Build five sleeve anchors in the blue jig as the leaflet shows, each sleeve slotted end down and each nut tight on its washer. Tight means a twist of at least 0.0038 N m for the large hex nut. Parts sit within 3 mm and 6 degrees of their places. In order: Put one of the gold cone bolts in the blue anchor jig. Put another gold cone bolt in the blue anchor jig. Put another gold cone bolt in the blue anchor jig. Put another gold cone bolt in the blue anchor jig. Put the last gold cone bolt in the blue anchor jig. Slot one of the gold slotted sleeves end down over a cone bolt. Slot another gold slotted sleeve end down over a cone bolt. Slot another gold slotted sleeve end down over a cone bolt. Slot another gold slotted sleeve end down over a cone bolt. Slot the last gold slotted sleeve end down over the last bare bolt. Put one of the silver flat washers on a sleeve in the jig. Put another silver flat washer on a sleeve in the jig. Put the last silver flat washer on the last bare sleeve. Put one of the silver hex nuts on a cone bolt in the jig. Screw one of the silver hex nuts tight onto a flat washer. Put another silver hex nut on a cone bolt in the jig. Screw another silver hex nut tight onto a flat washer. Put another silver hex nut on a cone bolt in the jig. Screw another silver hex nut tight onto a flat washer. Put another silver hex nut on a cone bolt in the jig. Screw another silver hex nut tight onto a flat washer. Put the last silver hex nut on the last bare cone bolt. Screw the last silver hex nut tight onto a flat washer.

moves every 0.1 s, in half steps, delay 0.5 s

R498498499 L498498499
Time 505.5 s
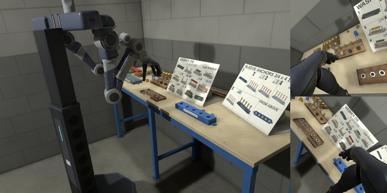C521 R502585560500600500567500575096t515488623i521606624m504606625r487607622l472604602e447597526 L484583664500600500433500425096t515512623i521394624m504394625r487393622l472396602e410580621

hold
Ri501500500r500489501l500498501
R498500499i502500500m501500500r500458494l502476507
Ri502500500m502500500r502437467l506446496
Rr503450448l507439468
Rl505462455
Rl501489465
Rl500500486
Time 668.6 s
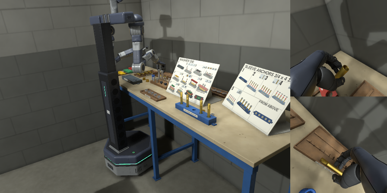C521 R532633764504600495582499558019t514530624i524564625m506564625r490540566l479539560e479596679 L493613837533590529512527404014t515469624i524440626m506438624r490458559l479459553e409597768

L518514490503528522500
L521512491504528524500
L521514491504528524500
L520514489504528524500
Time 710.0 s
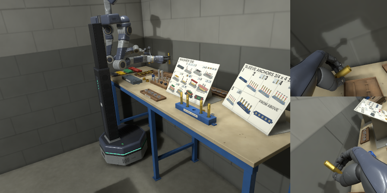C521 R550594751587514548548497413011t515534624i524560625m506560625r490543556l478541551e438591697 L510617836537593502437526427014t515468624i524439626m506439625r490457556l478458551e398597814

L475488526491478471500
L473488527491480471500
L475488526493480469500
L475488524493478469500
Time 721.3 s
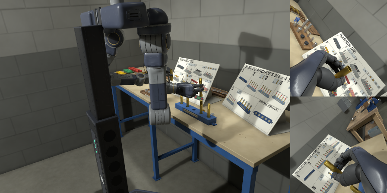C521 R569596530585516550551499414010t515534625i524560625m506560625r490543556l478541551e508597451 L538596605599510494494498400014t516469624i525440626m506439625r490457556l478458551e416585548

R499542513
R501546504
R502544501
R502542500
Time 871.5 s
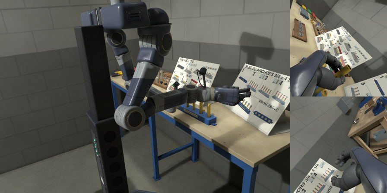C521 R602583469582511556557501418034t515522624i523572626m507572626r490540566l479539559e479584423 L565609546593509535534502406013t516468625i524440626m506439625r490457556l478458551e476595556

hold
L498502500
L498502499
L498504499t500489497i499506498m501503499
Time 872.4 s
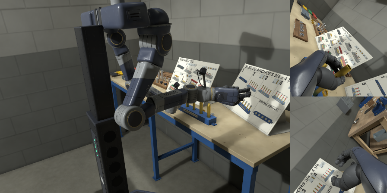C521 R602583469582511556557501418034t515522624i523572626m507572626r490540566l479539559e479584423 L565610546593509535535502406013t516468625i524440625m506439625r490457556l478458551e477595555

L498516500
L496518501
L496520501
L498520500
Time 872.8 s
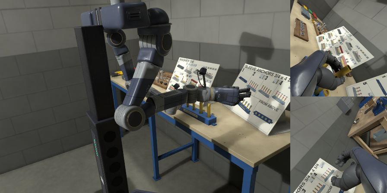C521 R602583469582511556557501418034t515522624i523572626m507572626r490540566l479539559e479584423 L565612546593509535535503406013t515467625i524440625m507439625r490457556l478458551e477595555

L498520500t502489497
L496520501
L496520501
L498520500
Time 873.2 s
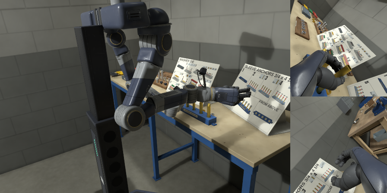C521 R602583469582511556557501418034t515522624i523572626m507572626r490540566l479539559e479584423 L565616546593509535535502406013t515467625i524440625m507439625r490457556l478458551e478594554

L498520499
L498518500
L498514500
L496512501
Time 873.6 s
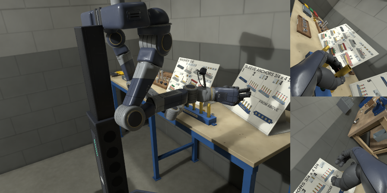C521 R602583469582511556557501418034t515522624i523572626m507572626r490540566l479539559e479584423 L565621546593509535535502406013t516467625i524440625m507439625r490457556l478458551e479594553

L496512499
L498510499
L498510500
L498510500
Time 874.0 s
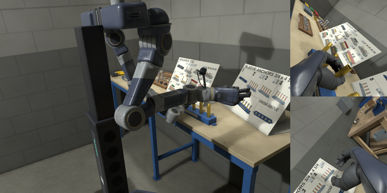C521 R602583469582511556557501418034t515522624i523572626m507572626r490540566l479539559e479584423 L565625546593509535535502406013t516467625i524440625m507439625r490457556l478458551e481594552

L498508500
L496506501
L496504501
hold
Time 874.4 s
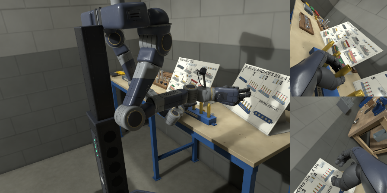C521 R602583469582511556557501418034t515522624i523572626m507572626r490540566l479539559e479584423 L565628546593509535535502406013t516467625i524440625m507439625r490457556l478458551e482594551

L498500500
hold
hold
hold
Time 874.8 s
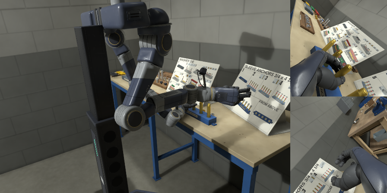C521 R602583469582511556557501418034t515522624i523572626m507572626r490540566l479539559e479584423 L565630546593509535535502406013t516467625i524440625m507439625r490457556l478458551e483593550

L496500501
L496502501
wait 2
L498500500t501492498i499504499m499503499
Lt500497500i500501500m500501500
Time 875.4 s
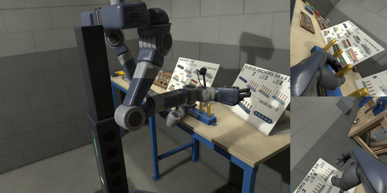C521 R602583469582511556557501418034t515522624i523572626m507572626r490540566l479539559e479584423 L565630546593509535535502406013t516467625i524440625m507439625r490457556l478458551e483593550

Lt500501500i500499500m500499500
Lt500502500i500498500m500498500
Lt500503500i500497500m500496500
Lt500504500i500496500m500495500
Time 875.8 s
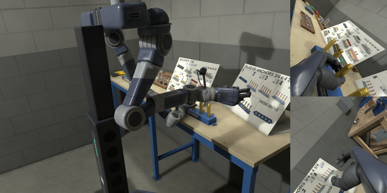C521 R602583469582511556557501418034t515522624i523572626m507572626r490540566l479539559e479584423 L565630546593509535535502406013t516468625i524440625m507439625r490457556l478458551e483593550

Lt500504500i500496500r500502504l500501501
Lt500502499i500497500r500501504l500502505
Lr500502507l500501504
Ll500501502
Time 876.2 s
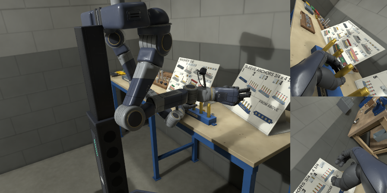C521 R602583469582511556557501418034t515522624i523572626m507572626r490540566l479539559e479584423 L565631546593509535535502406016t516470625i524439626m507438626r490457556l478458551e483593550

Lt500503500i500497500m500497500r500500504l500500502
L496498499i500496500r500500502
L491496498t500503500m500497500r500500502
L486492495t500503500i500497500m500498500r500500502l501500502
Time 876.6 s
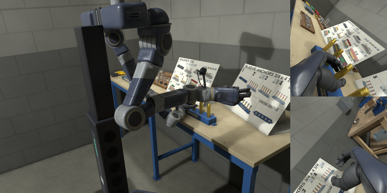C521 R602583469582511556557501418034t515522624i523572626m507572626r490540566l479539559e479584423 L565631546593509535535502406025t515474625i524434626m507433626r490459559l478460553e483593550

L479488490e492502508
L473484488r500500501
L470480484l500500501
L470474484l500501501
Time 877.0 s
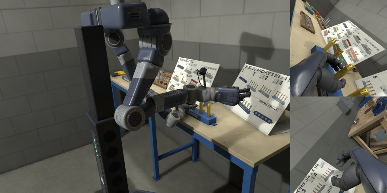C521 R602583469582511556557501418034t515522624i523572626m507572626r490540566l479539559e479584423 L565631546593509535535502406029t515475624i524431626m507431626r490459564l478460557e483593550

L469466489
L470454493
L470446497
L470444505
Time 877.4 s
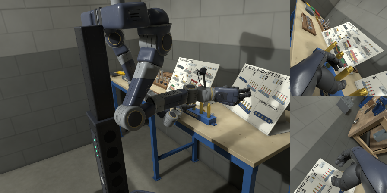C521 R602583469582511556557501418034t515522624i523572626m507572626r490540566l479539559e479584423 L561628544593509535535502406034t515478624i524428626m507429626r490459566l479460558e480594551

L469446516
L467450534
L467456553500500498500
L465462570
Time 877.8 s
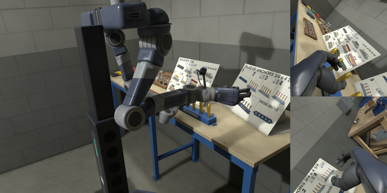C521 R602583469582511556557501418034t515522624i523572626m507572626r490540566l479539559e479584423 L555621541593509535535502406034t515478624i524428626m507429626r490460566l479461559e473596553

L464468582
L463472589
L463472589
L465472588
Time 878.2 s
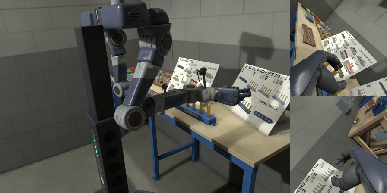C521 R602583469582511556557501418034t515522624i523572626m507572626r490540566l479539559e479584423 L548609545593510535535502406034t515478624i524428626m507429626r490460566l479461559e455597550

L465472588
R498500500 L465470588
L465470586
L465472586
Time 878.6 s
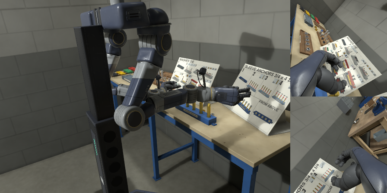C521 R601583469582510556557501418034t515522624i523572626m507572626r490540566l479539559e479584423 L541601562593509535535502406034t515478624i524428626m507429626r490460566l479461559e431592538

L465472588
L465472586e497494488
L464472584
L470474575
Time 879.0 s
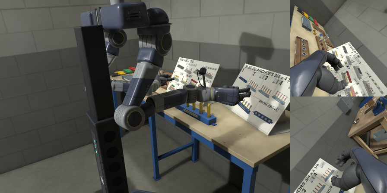C521 R601583469582510556557501418034t515522624i523572626m507572626r490540566l479539559e479584423 L534595582593509535535502406034t515478624i524428626m507429626r490460566l479461559e421586532

L474478564
L482484545
L488490529
L493496514
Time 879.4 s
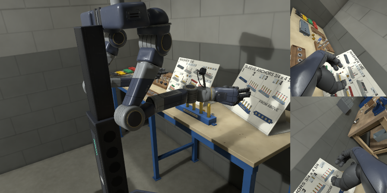C521 R601583469582510556557501418034t515522624i523572626m507572626r490540566l479539559e479584423 L526587604593509535535502406034t515478624i524428626m507429626r490460566l479461559e419583528

hold
L498500500502500500500
hold
hold
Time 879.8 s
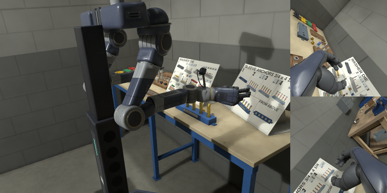C521 R601583469582511556557501418034t515522624i523572626m507572626r490540566l479539559e479584423 L522583616593509535535502406034t515478624i524428626m507429626r490460566l479461559e422585526

Re504498493
R498488500e504488493 L500490498e497490505
R498472500e501474498 L500474498e497474505
R500458498e500462500 L498458500e500462502
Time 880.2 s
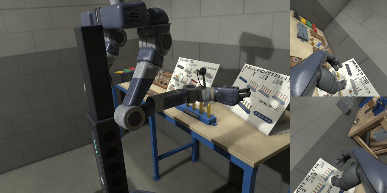C521 R601583469582511556557501418034t515522624i523572626m507572626r490540566l479539559e479584423 L521583617593509535535502406034t515478624i524428626m507429626r490460566l479461559e423585526

R500452498e500458500 L498452500e500458500
R498452500e500458500 L498452500e500458500
R498460500e500460500 L498460500e500460500
R500476500e498466500 L498474500e500466500
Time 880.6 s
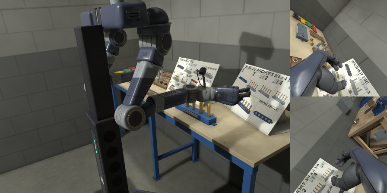C521 R601581470582510556557501418034t515522624i523572626m507572626r490540566l479539559e480581423 L521581617593509535535503406034t515478624i524428626m507429626r490460566l479461559e423582527

hold
hold
R498498500
hold
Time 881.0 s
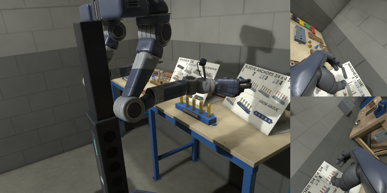C521 R601572469582511556557501418034t515522624i523572626m507572626r490540566l479539559e480574423 L521572617593509535535502406034t515478624i524428626m507429626r490460566l479461559e423575527

hold
hold
R499496504500498498500
R499488515497492495500
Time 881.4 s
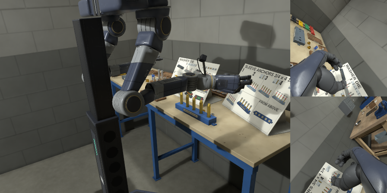C521 R601569469582511556557501418034t515522624i523572626m507572626r490540566l479539559e480570423 L521569618593509535535503406034t515478624i524428626m507429626r490460566l479461559e423571527

R499478529496488491500e500504510
R499468541493484487500e499508521
R496462554491478486500e501512522
R492456563488474482500e503514522
R488450573482470477500e506514525
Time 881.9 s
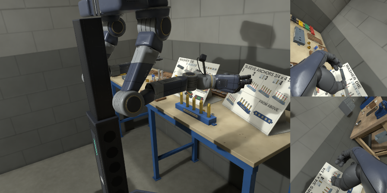C521 R601569470582510557557500418034t515522624i523572626m507572626r490540566l479539559e480570423 L521569618593509535535503406034t515478624i524428626m507429626r490460566l479461559e423571527

R482448580478466474500e509514529
R476450584473464473500e510516533
R471454587469464472500e513518536
R467462586463464472500
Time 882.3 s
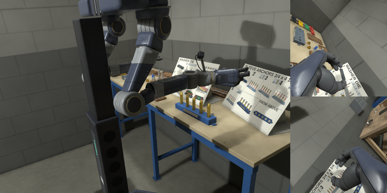C521 R601561481573506568568489428034t515522624i523572626m507572626r490540566l479539559e480572427 L521569618593509535535503406034t515478624i524428626m507429626r490460566l479461559e423571527

R464474582456464471500
R464488574452466472500e525516537
R467504561447468475500 L500498498
R473518550441470477500e533516537
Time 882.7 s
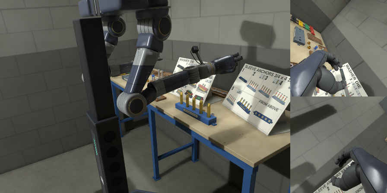C521 R597552498557507582579466448034t515522624i523572626m507572626r490540566l479539559e482575433 L521569618593509535535503406034t515478624i524428626m507429626r490460566l479461559e423571527

R483530535438476480500
R496540517434482481500
R505548497433486485500
R517550476432492489500
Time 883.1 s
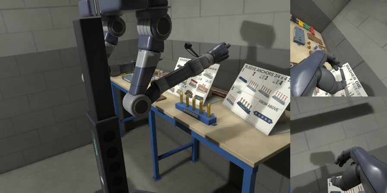C521 R589547517537526589578438486034t515522624i523572626m507572626r490540566l479539559e486579440 L521569618593509535535503406034t515478624i524428626m507429626r490460566l479461559e423571527

R523548456433498493500
R525542439436504497500
R524534427440508500500e548502513
R522526419445512503500
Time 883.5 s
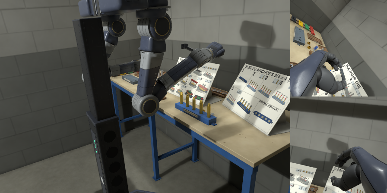C521 R586556524528566570564433537034t515522624i523572626m507572626r490540566l479539559e498582449 L521569618593509535535503406034t515478624i524428626m507429626r490460566l479461559e423571527

R522522409444516505500
R513512417454516505500
R507504426463516507500e537496500
R503498436469516507500
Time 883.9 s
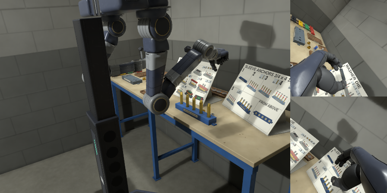C521 R590567514531588535561453564034t515522624i523572626m507572626r490540566l479539559e506583454 L521569618593509535535503406034t515478624i524428626m507429626r490460566l479461559e423571527

R501496444475514506500
R499496459482510504500
R498498472488508503500
R496498484494504501500
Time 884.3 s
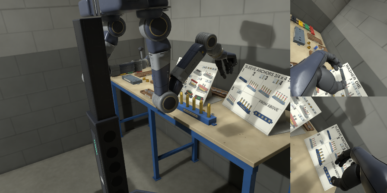C521 R595572494530595496570481569034t515522624i523572626m507572626r490540566l479539559e515583456 L521569618593509535535503406034t515478624i524428626m507429626r490460566l479461559e423571527

hold
hold
hold
Re507500488
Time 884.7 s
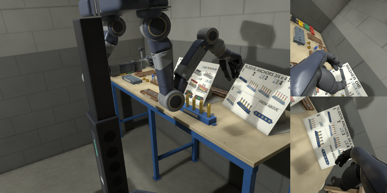C521 R595571481523594475577498564034t515522624i523572626m507572626r490540566l479539559e521582455 L521569618593509535535503406034t515478624i524428626m507429626r490460566l479461559e423571527

Re511498477
Re512498473
Re512496473
R498498499e512494471
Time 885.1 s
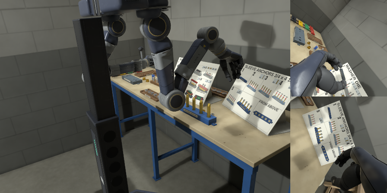C521 R595571479522593472578500562034t515522624i523572626m507572626r490540566l479539559e522582455 L521569618593509535535503406034t515478624i524428626m507429626r490460566l479461559e423571527

Re513492468
Re515492466
Re518490461
Re519486457
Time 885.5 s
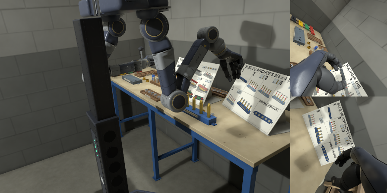C521 R595571479522593472578500562034t515522624i523572626m507572626r490540566l479539559e524582450 L521569618593509535535503406034t515478624i524428626m507429626r490460566l479461559e423571527

Re522484454
Re525480449
Re526474445
Re530466442
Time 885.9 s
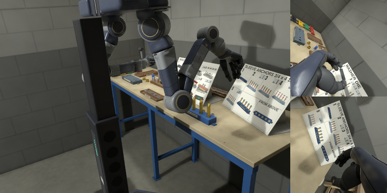C521 R595571479522593472578500562034t515522624i523572626m507572626r490540566l479539559e526580444 L521569618593509535535503406034t515478624i524428626m507429626r490460566l479461559e423571527

Re531460439
Re533452437
Re535446438
Re538440442
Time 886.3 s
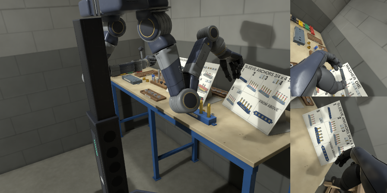C521 R595571479522593472578500562034t515522624i523572626m507572626r490540566l479539559e531577434 L521569618593509535535503406034t515478624i524428626m507429626r490460566l479461559e423571527

Re536432444
Re535426449
Re535422455
Re534416461
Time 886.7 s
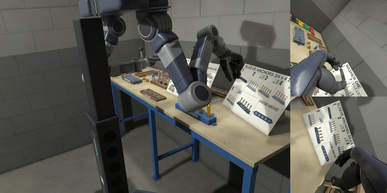C521 R595571479522593472578500562034t515522624i523572626m507572626r490540566l479539559e538568420 L521569617593509535535503406034t515478624i524428626m507429626r490460566l479461559e423571527

Re533412468
Re531408474
Re528406481
Re526404490
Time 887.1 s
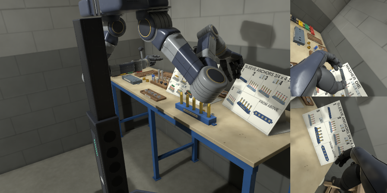C521 R595571479522593472578500562034t515522624i523572626m507572626r490540566l479539559e546553407 L521569617593509535535503406034t515478624i524428626m507429626r490460566l479461559e423571527

Re524402496
Re524400507
Re516428507
hold
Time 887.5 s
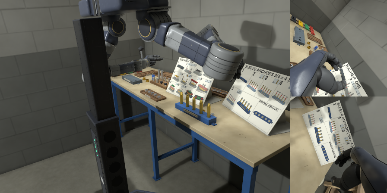C521 R595571479522593472578500562034t515522624i523572626m507572626r490540566l479539559e553534400 L521569617593509535535503406034t515478624i524428626m507429626r490460566l479461559e423571527

hold
hold
hold
Re503488503
